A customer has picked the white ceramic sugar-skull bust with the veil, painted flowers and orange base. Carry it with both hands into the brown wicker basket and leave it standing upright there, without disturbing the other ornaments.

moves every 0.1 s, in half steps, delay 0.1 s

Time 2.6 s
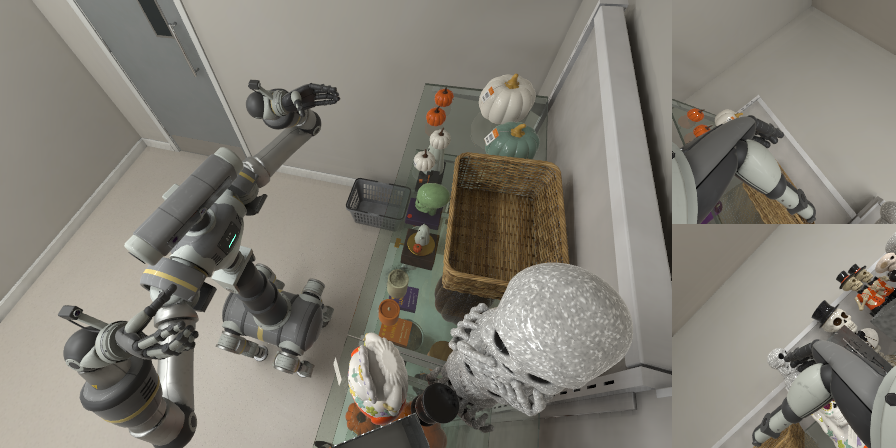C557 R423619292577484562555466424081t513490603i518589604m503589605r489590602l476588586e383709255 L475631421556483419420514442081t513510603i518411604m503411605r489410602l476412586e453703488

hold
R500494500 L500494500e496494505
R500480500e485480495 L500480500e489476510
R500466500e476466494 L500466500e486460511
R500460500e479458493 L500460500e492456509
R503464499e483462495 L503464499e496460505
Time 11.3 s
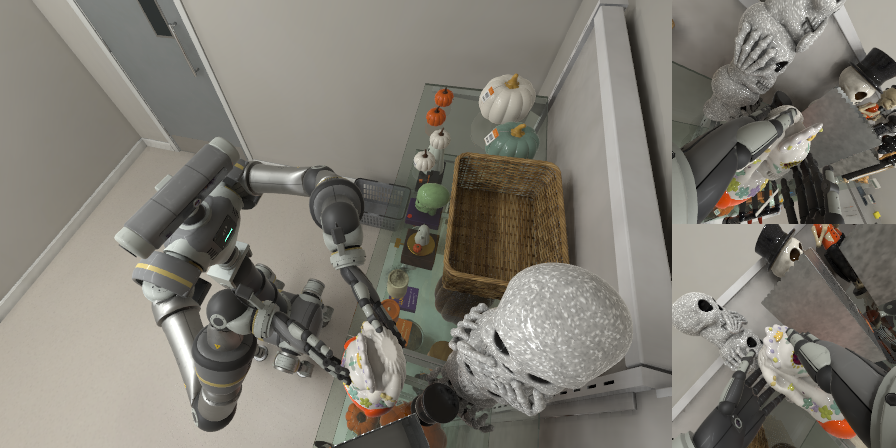C557 R483645292592508537536513408028t546587562i523622579m502634578r484625577l467601575e407705264 L488643286454519413414468539043t558427573i528375575m504368580r479373575l458396567e469675395

Ri499489511m506473524r503482518 Lm503506508r505516518l502503505
Ri498488512m507473524 Li502510511r505517518
Ri498488512m507472524r503482517 Li502510511m503507509r505517519l502503505
R521502533m507472524r503483516 L453490477i502511512r504518519l502502504
R520492530500474496500r503482516 L450480474493516501500i502510511e488488482
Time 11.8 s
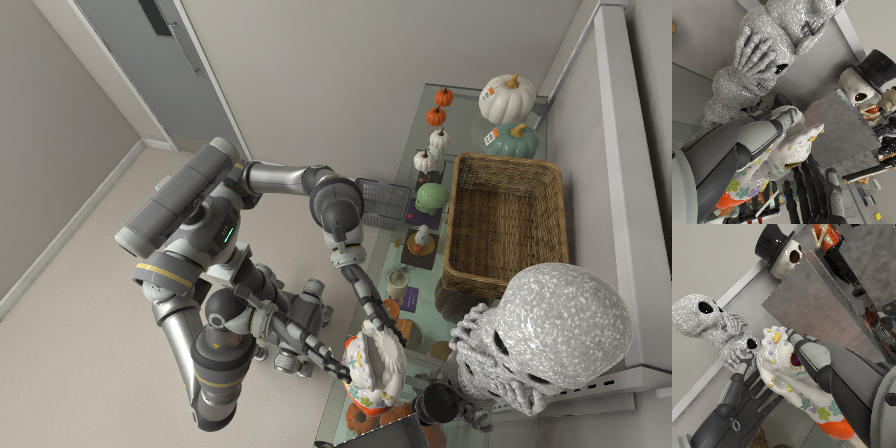C557 R483644292593508537535513407026t546587562i523619583m502632581r484623580l467602574e407704264 L488643287455519413413468538042t558427573i529376576m505368582r480374576l459396568e470675396

R516478529500472496500m507472523r503482516 L445468472494514499500i501510511m502506508r504518518l501502503e483472484
R510458528499468493500i497489510m507471523r503482517 L438448471494512498500i501510511r504519519e473452482
R506442527497466492500m507471523 L437430470493510497500i501510511e462440477
R505430528497464492500r503481517 L435418470491508496500i501510510e450432474
R507424534498462490500i497490509r503483515 L435416474493506497500i501509509r505519518e446434474
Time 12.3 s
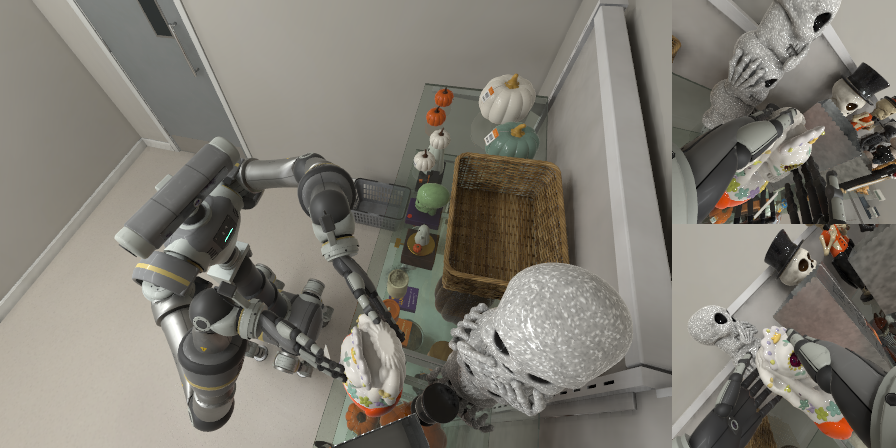C557 R480631290591506542541511410025t546587562i523619584m503631582r484622582l466602573e408697265 L486630286461519410410472533041t558427573i529377578m506368583r480375577l459396569e463660396

R514428552496460489500m508471523 L442422492493504495500i502508508m501506507e454440491
R523440573496458489500 L454434511493504495500i502508507e471454511
R537464597497458492500i496491508m508470523r504483515l501500500 L469456532493504497500i502507506m501506506r504519518e496476533
R546484609496460494500 L479476543492506499500i502506506e513494549
R550496615496462494500r503483514 L484492547494508499500i502505505m500506506
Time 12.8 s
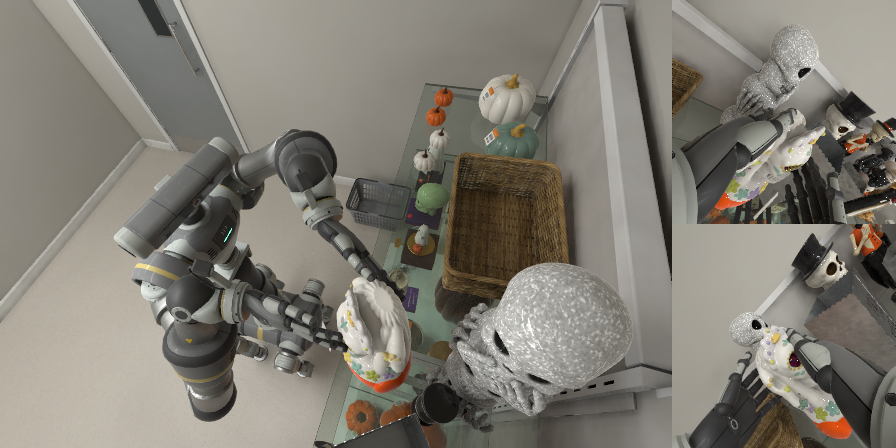C557 R481617301584503554553507416025t546587562i523618584m503631583r485622582l467601574e414687270 L488615298475519405405477521041t558427573i529378579m506368582r480375578l459396569e459648406

R548502615496464494500i496492507l500500499 L485496546494510499500i502505504m500506506r505519518
R548504615496464494500 L486498542494510498500i502504503m500506506
R553504614497462497500r503482514 L491498540494508498500i502503502m500506506
R559506611497462497500i495493506 L499498537492508499500i502503502m500506506r505519519e522522536
R565508607496462494500i495494505l499504496 L507498534493510497500i502503501m500506505
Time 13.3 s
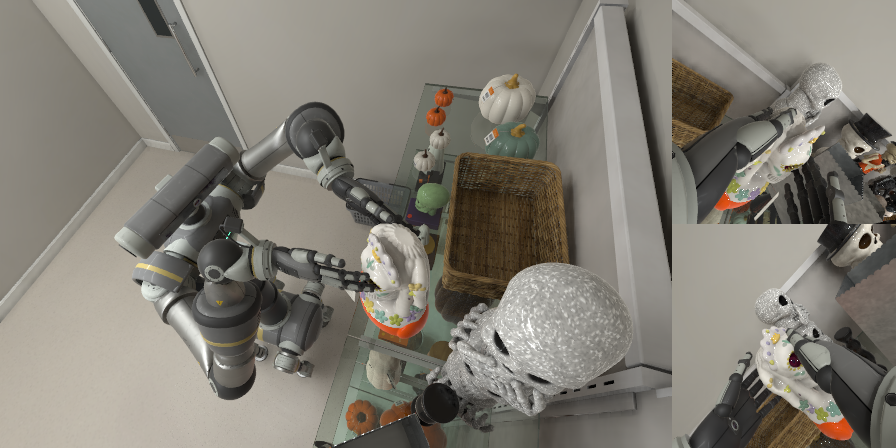C557 R489617319579503561561504421025t546587562i523618584m503631583r485621582l468600576e423686278 L496615316484518403403478512041t558427573i529377578m505368582r480375578l459396569e462648422

R570508600496462494500i495495504r503482515 L515500526493510497500i502502501m500505505
R572508596496462494500m507470522r503483515l499503496e538510547 L522498520493508497500i502503502
R572508590496462494500e538508549 L526496516492508494500i502504504m501505505r506522522
R576508585498464495500r501481516l499500500e539510556 L532494512492508494500i502505506m502506507r507523522
R580510583498464495500m504470522r500481516l500499500e538508558 L539494506492508494500i501506508r508523523l503501503
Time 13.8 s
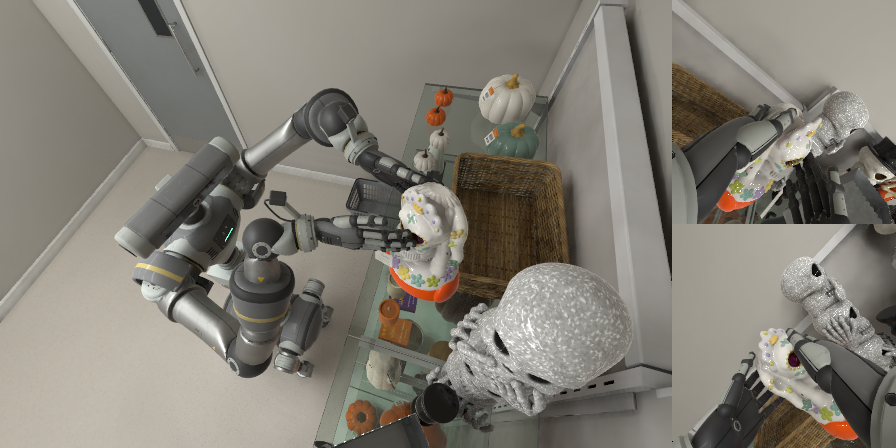C557 R507617335571502570570499429024t546587562i522617585m507630584r488622581l467601574e433685290 L514616332495516401402481502043t558427573i529375573m504367579r478374575l458396569e466654433

R582510577498464495500i496497503e534504558 L541494500492506494500i501507509m502508510r508524523
R584510573498466495500i496498502m503471521r499481516l500501498e531496559 L544494495492506492500i501507510r509524523
R583508571499466493500i497498502m502471521r498482516l499503497 L543494490492508492500i501508511m503508511r509525524
R581506570499466493500i498499501 L546492489491508492500i501508511r509526524
R582510573498466495500r498482515l500501499 L549496488492508492500i501509511
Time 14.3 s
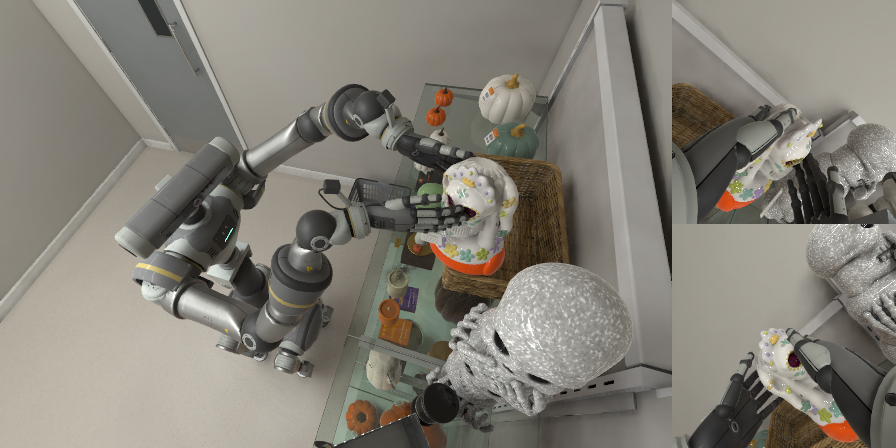C557 R528618343564502577577494437024t546587562i520617584m505630584r486621582l466603571e439682302 L535616342505513401401485493043t558427573i530376575m504367580r479374576l458396569e468657430

R579512574498466495500i499500501m503471521 L548500486494508493500i500508510r509526523
R576518572499466497500i499500500 L545506482493508495500i500508510m502508510r509526523
R563532566502470501500i501501499e509462576 L536526472496510500500
R550550561505472504500i501500500e505472559 L525544463498512504500i499508509r509526523
R531558550506474507500i502501499e506496535 L509556454499516506500m501508509
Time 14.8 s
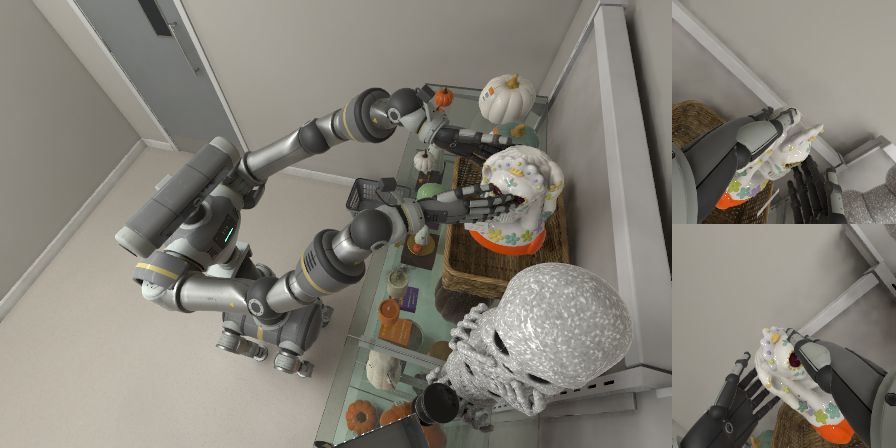C557 R548626348556503583583495444025t546587562i520620582m503630584r484621583l467603571e441673317 L554622348514514402403484484041t558427573i530378579m506368582r480375577l459396569e469659421

R514562548507476509500r501483514e507516514 L496564448500518509500
R506564546509478510500i502500500e508524501 L491566446502520512500i498506507
R504564545509478510500i502500500m506471522r502483514e506524501 L488564447502520512500i497506508l502501501
R500562546509478510500r502483514 L484560447500520509500m500507508
R496556549508478508500 L482554451499518508500i497506508
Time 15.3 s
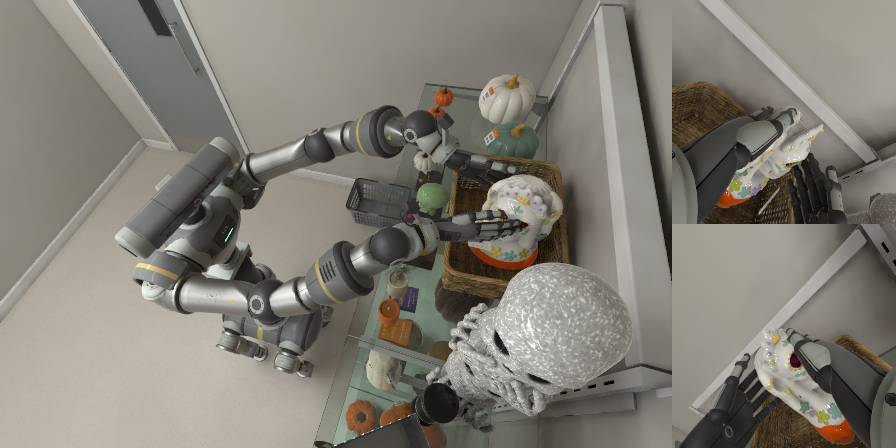C557 R554643347556504583582508444026t546587562i522620582m503630584r484622582l467603571e441678313 L560641346512521403405475483041t558427573i530377578m505368582r481375577l459397570e473666420

R493546551r502483514 L479544454i497507508
R490534552 L473534456
R486526553r503483514 L469526456i497506507
R486520553m506470522 L469520456
R487510551 Ll501501502
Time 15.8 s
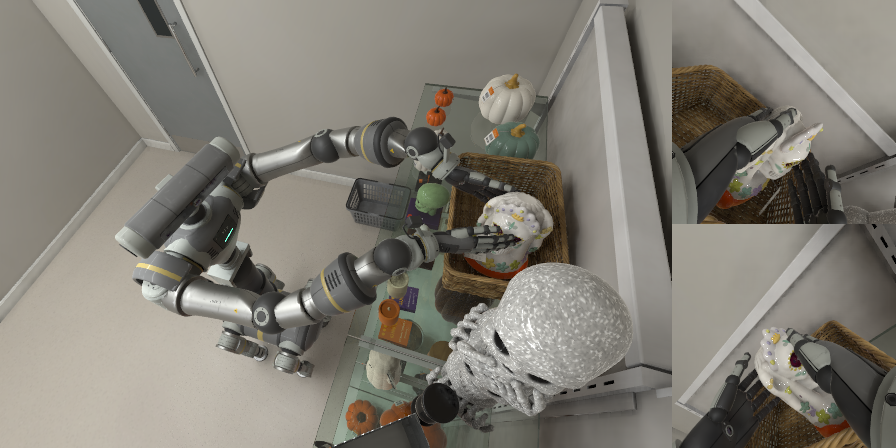C557 R555653346556505583582509444026t546587562i523620581m504631583r485622582l467603571e442684309 L561651346512522403405473482041t558427573i530377578m505368582r480375577l460397569e475671426

R488502552 L472502455i496506508l500501502
Ri499500500 Ll500501501
Lm499507509l499500501
R490498552 L474500458
R491498542 L480500465m499508509l499500500
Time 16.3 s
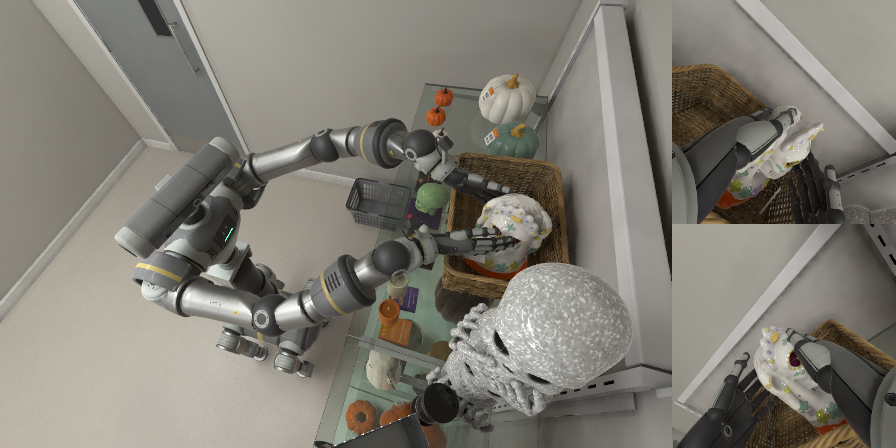C557 R555653346556505583582509444026t546587562i523621581m505630584r486621582l467603571e442685309 L560651346512522403405474482042t558427573i529377578m505368582r481375577l459396569e475672426

R493498532r500484514 L486500472i496507508
R495498522m504471521r500484514 L489500480495518502500
R496500514m503473520r500485512 L493500486l500500499
R498500506m503476517r500487510 L496500489m499504505r508523519
R496500500m503477515r500492506 L498500495i498503503m499502503r508521517l500499499
